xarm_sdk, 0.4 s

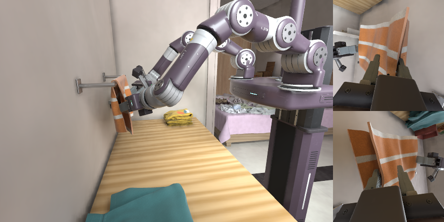R 667 -97 1063, 54 77 -33, -82 57 1, 40. L 674 110 1062, 54 -77 -32, 82 58 0, 40. Base. Camera 627 756 1212, -14 -96 -26, -99 15 -3
right.set_servo_cartesian([667.3, -97.3, 1063.3, 178.8, 70.9, -126.2])
right.set_gripper_position(362)
left.set_servo_cartesian([674.5, 109.7, 1061.8, -179.1, 71.1, 125.9])
left.set_gripper_position(358)
base.move(0.0, 0.0, 0.0)

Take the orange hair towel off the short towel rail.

right.set_servo_cartesian([667.3, -98.9, 1062.7, 178.8, 70.9, -126.2])
right.set_gripper_position(1)
left.set_servo_cartesian([667.6, 115.2, 1062.4, -179.3, 71.1, 125.9])
base.move(0.1, 0.2, 0.0)
